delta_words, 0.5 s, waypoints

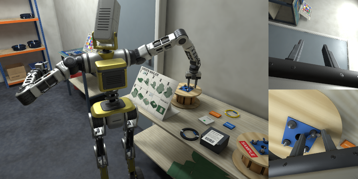R 445 677 1358, 0 100 0, 99 0 -13, 43. L -685 491 1387, 7 0 100, 0 -100 0, 50. Base. Camera 1620, -1 46 89, 100 2 0

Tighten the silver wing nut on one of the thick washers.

R right 0 ccw 22 open 1 L right 0 B500500500
